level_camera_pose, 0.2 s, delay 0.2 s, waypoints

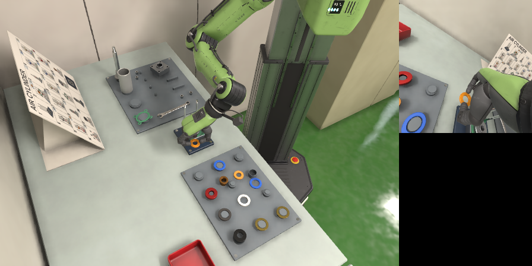R 9 811 627, -1 100 2, -96 -1 -27, 15, tips 18 26 107, 18 66 108, 6 45 64, -10 42 58. Base. Camera 881, 2 77 64, 100 -3 0
R502703407499600502404499473015t500500500i500500500m500500500r500500500 B500500500

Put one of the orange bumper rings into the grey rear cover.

R502698407499600502404500473000t499502498i501496498r500499501 B500500501
